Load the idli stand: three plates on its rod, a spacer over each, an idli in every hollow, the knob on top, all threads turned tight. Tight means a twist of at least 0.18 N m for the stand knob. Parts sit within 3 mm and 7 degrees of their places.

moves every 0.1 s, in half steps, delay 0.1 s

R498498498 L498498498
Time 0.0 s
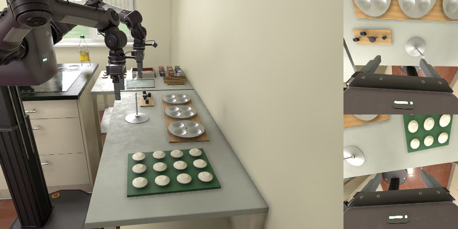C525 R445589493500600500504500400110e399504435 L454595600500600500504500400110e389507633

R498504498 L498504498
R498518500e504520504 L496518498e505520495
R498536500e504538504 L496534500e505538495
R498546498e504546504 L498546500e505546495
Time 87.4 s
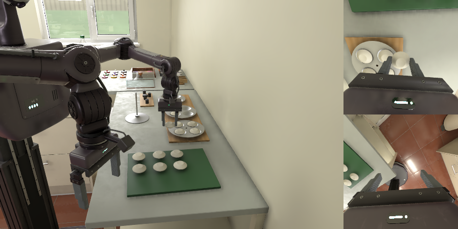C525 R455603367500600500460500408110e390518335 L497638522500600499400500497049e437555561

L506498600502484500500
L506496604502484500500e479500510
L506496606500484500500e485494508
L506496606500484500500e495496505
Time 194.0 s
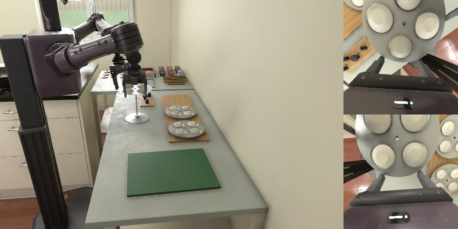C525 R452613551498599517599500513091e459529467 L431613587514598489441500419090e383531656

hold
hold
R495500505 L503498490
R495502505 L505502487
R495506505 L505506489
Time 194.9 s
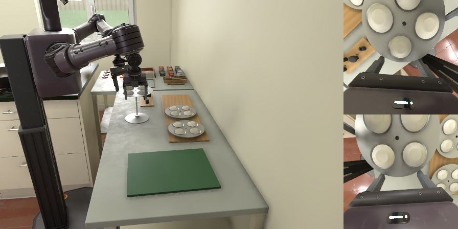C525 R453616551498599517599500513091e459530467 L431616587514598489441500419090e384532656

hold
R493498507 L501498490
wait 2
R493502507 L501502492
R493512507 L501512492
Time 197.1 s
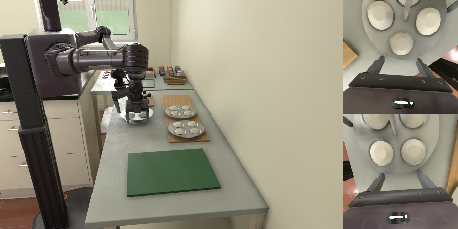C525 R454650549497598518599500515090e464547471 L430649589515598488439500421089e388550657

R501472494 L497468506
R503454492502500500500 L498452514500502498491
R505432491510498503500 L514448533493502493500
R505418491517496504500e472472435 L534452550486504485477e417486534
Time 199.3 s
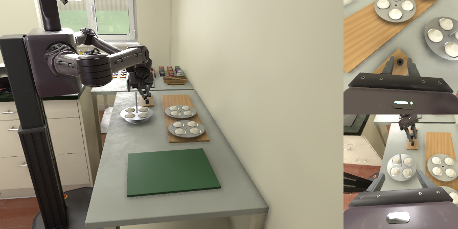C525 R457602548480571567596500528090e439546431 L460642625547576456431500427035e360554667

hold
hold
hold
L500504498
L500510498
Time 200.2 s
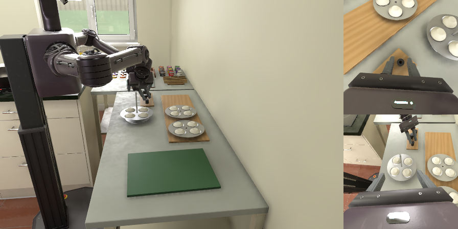C525 R457602548480571567596500528090e439546431 L461646624547576456431500428035e362556667

hold
hold
L498498498500500500485
hold
hold
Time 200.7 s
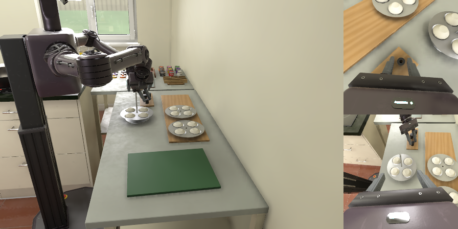C525 R457602548480571567596500528090e439546431 L461648624547576456431500427035e363557667

hold
hold
L498498500500500500497
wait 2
L500498498500500500490
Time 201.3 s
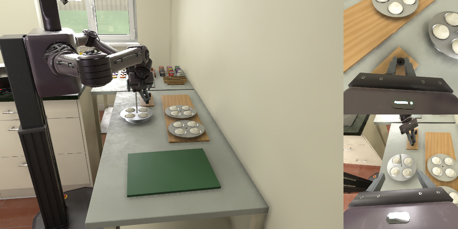C525 R457602548480571567596500528090e439546431 L461648624547577455431500428021e363557667

L500498498500500500490
L498496498500500500490
L498494500
L498490500
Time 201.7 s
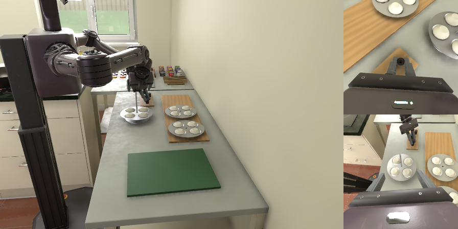C525 R457602548480571567596500528090e439546431 L461648624546577455431500428020e363557667

L498478498
L498462498
L497444494e490478501
L494430485500502500500e490472499
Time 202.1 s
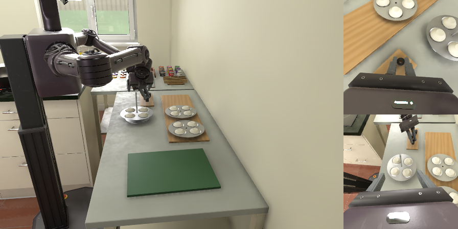C525 R457602548480571567596500528090e439546431 L461643624546577456431500427020e361555667

L489430455500504500500
L483438427500508500500
L482444414500510500500
L482444412500508500500
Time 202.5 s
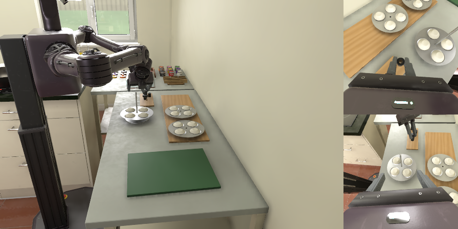C525 R457602548480571567596500528090e439546431 L459629615545576454429500430020e358550667

L480444412500508500500
L480444412500510500500e526478495
L480446412500510500500e533474492
L482446412500508500500e539474489
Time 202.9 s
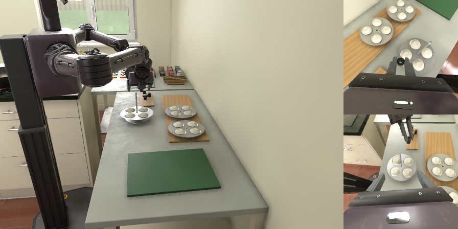C525 R457602548480571567596500528090e439546431 L455617596542577452425500434020e362547666

L480448414500508500500e541474487
L480454418498508500500e541476485
L485476439498506500500
L490500465500504500500
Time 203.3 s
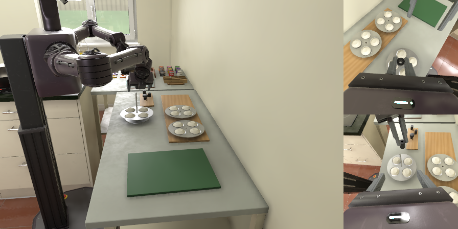C525 R457602548480571567596500528090e439546431 L451606577539577449421500439020e370541664

L494510485
L498510496
hold
hold
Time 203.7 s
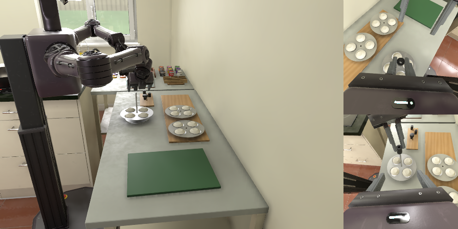C525 R457602548480571567596500528090e439547431 L450607572538577448420500440020e373541663

hold
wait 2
L496500502
hold
hold
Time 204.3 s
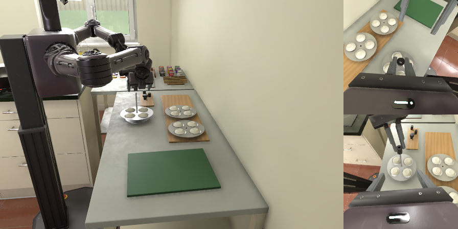C525 R457602548480571567596500528090e439547431 L450608573538577448420500440020e373541663

hold
L498502498
L500504498
L500506500
L498506500
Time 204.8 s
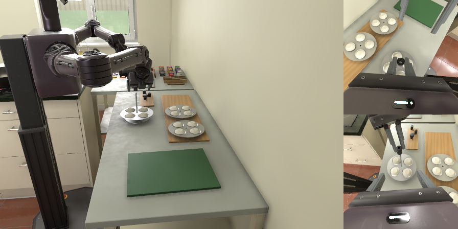C525 R457602548480571567596500528090e439547431 L450608573538577448420500440020e374541663

hold
hold
hold
L498500498
L498502498
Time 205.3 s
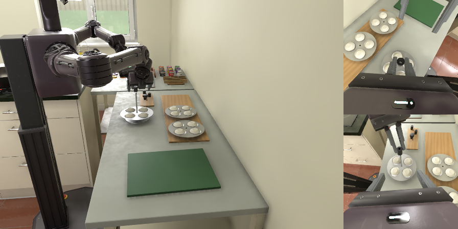C525 R457602548480571567596500528090e439547431 L450609573538577448420500440020e374542663

L498504498
L498508500
L498510500
L498510500
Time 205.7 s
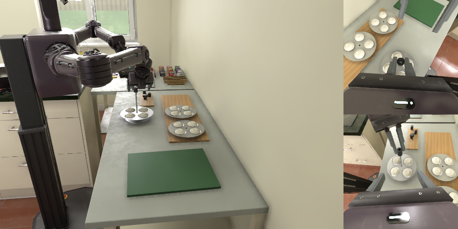C525 R457602548480571567596500528090e439547431 L451610572538577448420500440020e374542663

hold
hold
hold
L498502500
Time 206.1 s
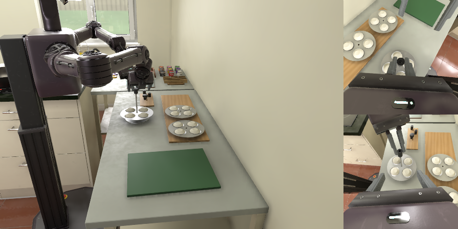C525 R457602548480571567596500528090e439547431 L451612572538577448420500440020e375543663

L498512500
L496530500
L496548500
L498566500e512526501
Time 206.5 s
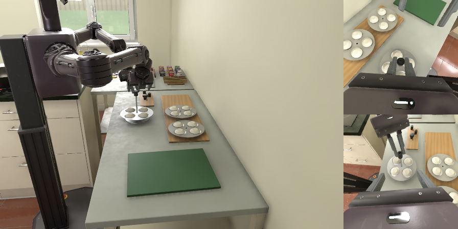C525 R457602548480571567596500528090e439547431 L450617572538577448420500440020e375545663

L498576500e518530496
L498578500e519534494
L498574500e516536496
L496556500e512526497
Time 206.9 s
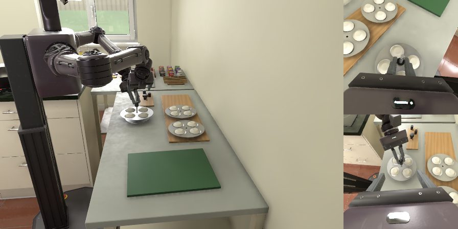C525 R457602548480571567596500528090e439547431 L451633572538577448420500440020e378551662

L496538500
L498524500
L498512500500500498516
hold
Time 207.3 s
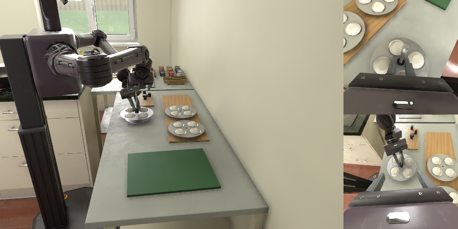C525 R457602548480571567596500528090e439546431 L451641572538577448420500440020e380556661

L498500500500500500500
hold
L498498500
hold
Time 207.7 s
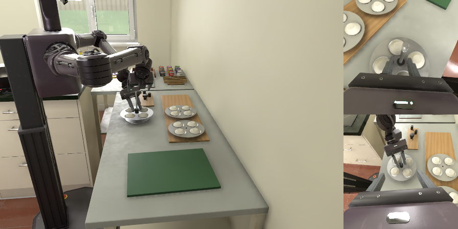C525 R457602548480571567596500528090e439546431 L451642572538577448420500440036e380556661

hold
R498500500 L496496502
R502502502 L495490505
R510508503498502498500 L487478514
R519514506494504499500 L481462524
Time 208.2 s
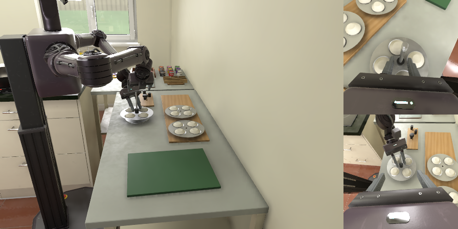C525 R458603548480571567596500528090e440546431 L450641573538577448420500440036e379556662

R529520509490504499500 L475442531
R544528513486506498500e539480542 L474422533
R556536516483506496500e544476553 L482406522
R562540517481508496500 L497398510500500502507
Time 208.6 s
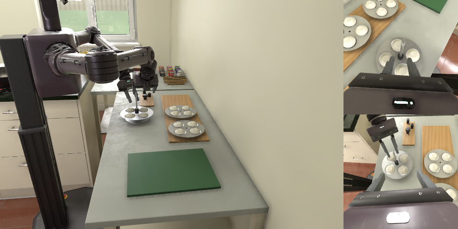C525 R465607549483576563597501525090e445544437 L446629579539576448420500440036e368551665

R566544516479508496500 L524412513507498505500e511452493
R568544516479508496500 L549438524511496511518e542448483
R570544516479510494500 L575476536516494514500
R570544514479510494500 L587512542518492516520
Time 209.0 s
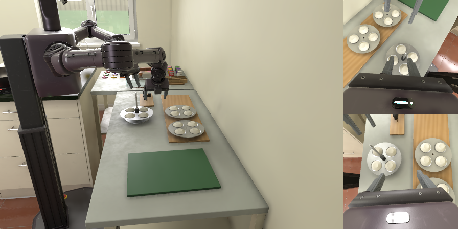C525 R479617553488585551598502520090e455540451 L450611583536580452421500439043e369541664

R568544514479508496500 L585538542518492516500
R566542516481508496500 L577554539518492516509
R564542517479508494500 L573562538518492514500e586498446
R566542516479508494500 L573562538518492514509
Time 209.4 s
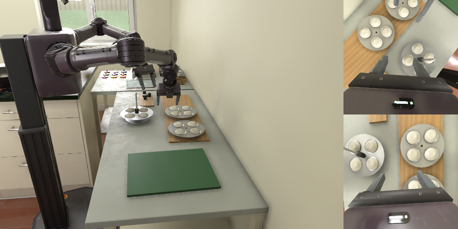C525 R495627557493592538599502513090e462540468 L469617592528590465425498434072e387538656

R564542515479510496500 L573562540518492512500
R562540513481510496500e508518602 L571564538518492512508
R550538512485506496500e502520588 L566562535516494512500
R535538508489504495500e498526573 L558558531515494510500
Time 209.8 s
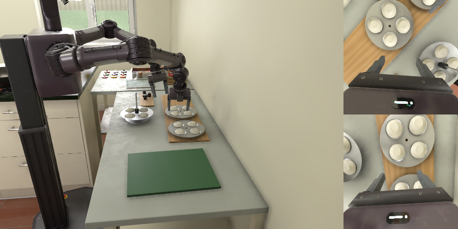C525 R510637561497597524600502506090e465543489 L486632601519596479429499430089e405540641

R516534502 L537550522511496507500
R504524500498502498500 L517542510506498503500
R498512498 L504528504
R496506498 L496514500
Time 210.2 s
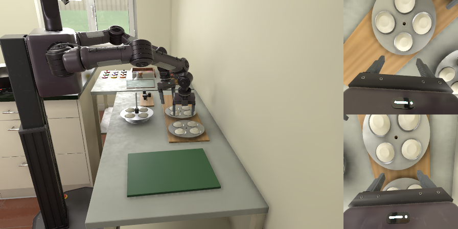C525 R515644562499598519600500504090e465547498 L496643606513598486431499428089e415547628

L496504500
hold
R498498500
hold
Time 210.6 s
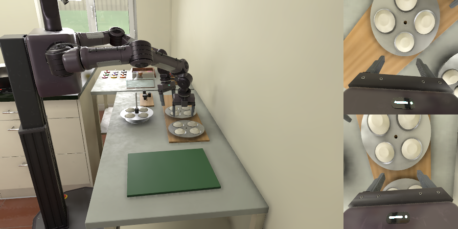C525 R515645562499598519600500504090e465548498 L496645606514598487431500428089e416549628

hold
L496498500
hold
L494498501
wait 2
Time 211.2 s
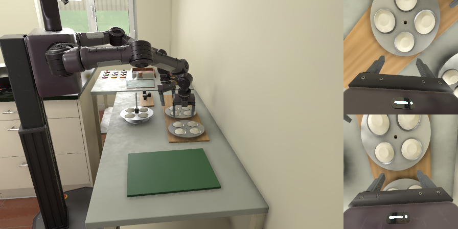C525 R515645562499598519600500504090e465548498 L495645606514598487431500428089e416549628

hold
R496504498 L498502498
R496510498 L498510498
R496522502 L498524496
R495530505 L499530494
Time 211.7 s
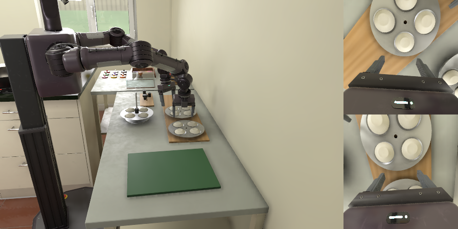C525 R515647562499598519600500504090e465549498 L495646606514598487431500428089e416549627

R495526505 L499524494
R494514503 L500514496
R493506505 L499504494
R491500507 L499500490
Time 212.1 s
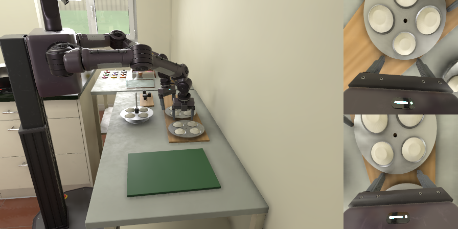C525 R515652563499598519600500504090e465552500 L496652605514598487431500428089e417553626

R491498507 L499498490
R491498507 L497498490
R491498507 L499500492
R491496509 L499498490
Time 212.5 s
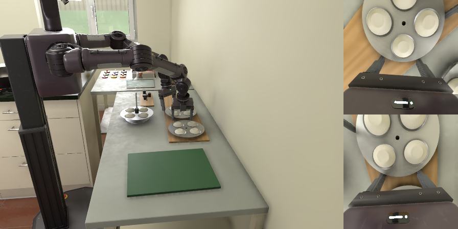C525 R514652565500598519600500504090e465552501 L497652603514598487431500428089e418553624

R491494509 L499494490
R493486507 L501486490
R493468507 L501468490
R489448507 L495448489
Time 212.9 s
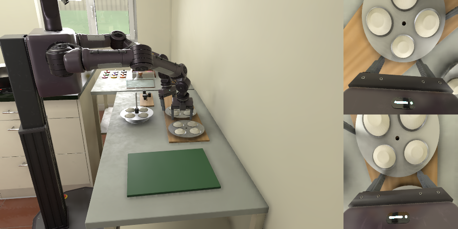C525 R514652565500598518600500503091e465552501 L497651603513598488431500427090e418553624

R472428505 L480428486e488452518
R456418501e499448470 L464418482
R433418496502496502500 L439418479
R414422492 L420422473
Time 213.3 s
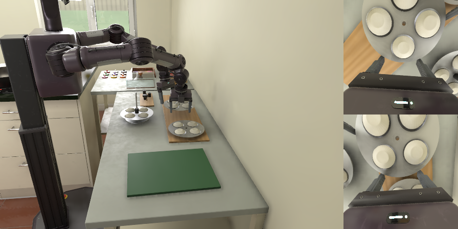C525 R510638564500598518600499502091e465543495 L493638602513598488432501427090e414543629

R406426489 L414426472
R406426489 L414426472
R406428489e485462455 L414428472
R406432489 L414430472496502498500
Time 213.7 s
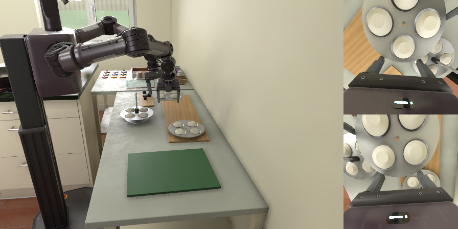C525 R492623560500598518600499503091e463534481 L475623598514598488432501427090e403533642

R400440490 L408440470e448472534
R394454486 L402452469e449476530
R389470485 L398470468e451490530
R391484484 L400484467e455500527
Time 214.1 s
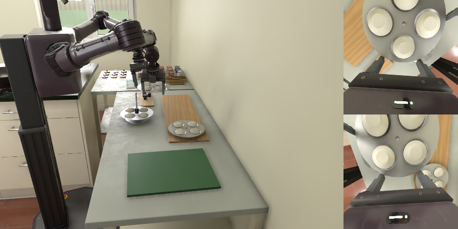C525 R472611556500598517600499502092e459527472 L455611594514598488433501426090e390527650

R402492487 L410492470e462502523
R416498492 L425498475
R447506498 L454506481
R474514503 L482512486
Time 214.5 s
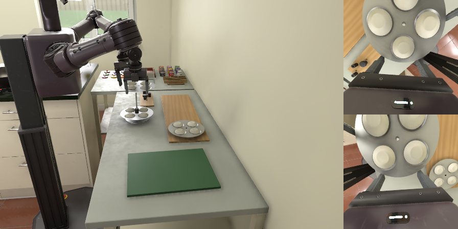C525 R452609552500598517600499502092e458527467 L435609589514598488433501426090e382527655

R491514505 L499512490
R495510507 L501508490
R493504507 L501504490
R493502507 L499502490
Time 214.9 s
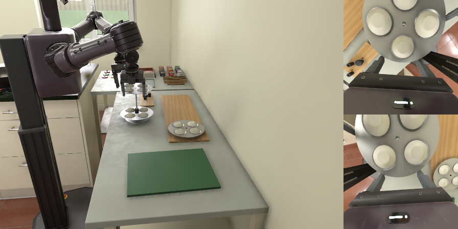C525 R450612551500599517600500502091e458528467 L433612589513598488433500426090e381528656

R493500507
L501500492
hold
hold
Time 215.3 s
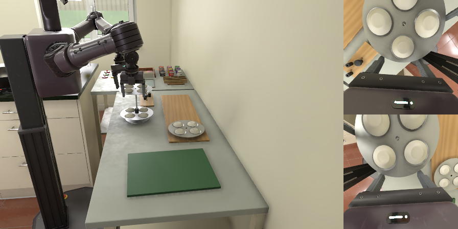C525 R450613551500599517600500503091e459529467 L433613589513598488433500426090e382529656

hold
hold
R495500507 L501498490
R495502507 L503500490
R495504507 L503504490
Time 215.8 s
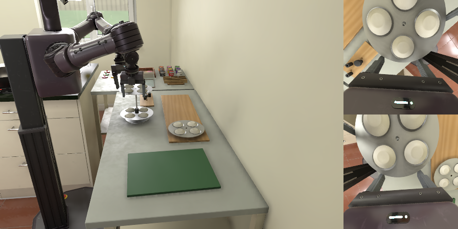C525 R450613551500599517600500503091e459529467 L433613589513598488433500426090e382529656

R495508507 L503508492
R493510507 L501510492
R493510507 L501508492
L501504490
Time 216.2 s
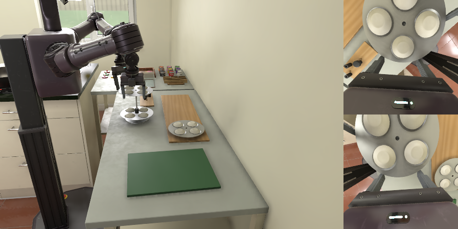C525 R450615551500598517600500502091e459530468 L433615589513598488433500426090e382530656

hold
hold
hold
R495502509 L501502492
R495512507 L501510492
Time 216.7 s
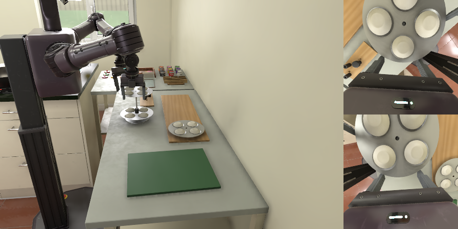C525 R450616551500599517600500502091e459530468 L433616588513598488433500426090e383531656

R495532507 L501530490
R495552507e512522513 L501552490e518522496
R495572505e514530516 L501572492
R495574505e514536516 L501574492
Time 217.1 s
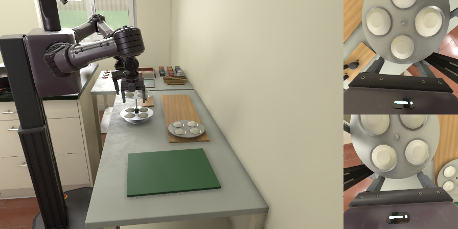C525 R450623551500598518600500503091e461533469 L433623588514598488433500426090e385533656

R495562505 L501560492
R495544505 L499544492
R493524505 L501526492
R495512505 L499512494
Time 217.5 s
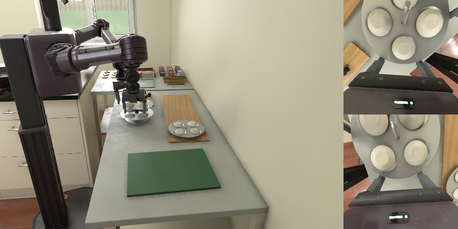C525 R450637551499598518600500503091e463540472 L433637588514598487432500426089e388540656

R496504500 L498502498
R499500494502496500500 L494500503
R504498485 L491498511
R508498479 L488498520
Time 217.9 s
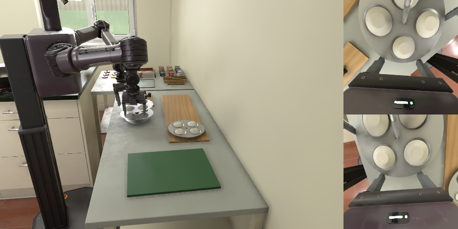C525 R450639551499598518600500504090e463541471 L433639589514598487432500427089e388542656

R506496483 L492496515
R501488492 L495490507
R501472494 L497474506
R503456492502498500500 L497460512500500500497
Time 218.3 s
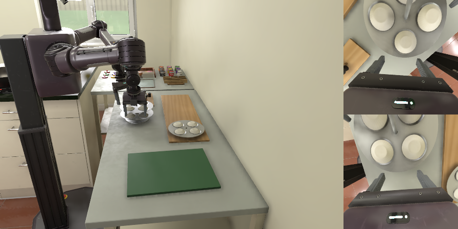C525 R452638548499598519600500505090e462541467 L431638592514598486431500427089e384541658

R505440489510496501500e479478454 L501452528498500496500
R507428491519494504500e468482431 L512454547495500493500
R508428497527490505500 L526476567491500489500
R508438501531486504500 L540500582486500487482e426518525
